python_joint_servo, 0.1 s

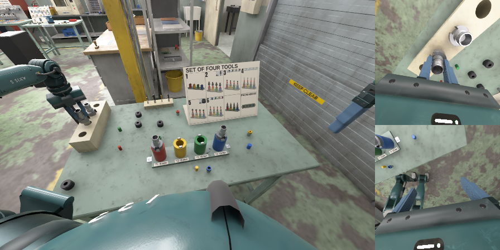R joints 113 68 -90 110 -74 108 -151, 390 -325 1100, 0 0 -100, 26 -97 0, 110. L joints 96 73 -107 64 -84 81 -137, 451 587 913, 0 0 -100, 79 -61 0, 27. Torso joints 385. Base. Head 12 46. Camera 109 17 1314, 68 14 -72, 21 -98 0
right.servo_j([1.977, 1.192, -1.564, 1.918, -1.288, 1.878, -2.629])
right.gripper.move(0.110)
left.servo_j([1.679, 1.266, -1.864, 1.117, -1.459, 1.418, -2.389])
left.gripper.move(0.027)
torso.move(0.385)
base.move(0.000, 0.000, 0.000)
head.move(0.208, 0.801)

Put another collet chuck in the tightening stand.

right.servo_j([1.977, 1.195, -1.565, 1.920, -1.288, 1.877, -2.630])
left.servo_j([1.740, 1.277, -1.835, 1.129, -1.484, 1.499, -2.385])
left.gripper.move(0.018)
head.move(0.206, 0.800)
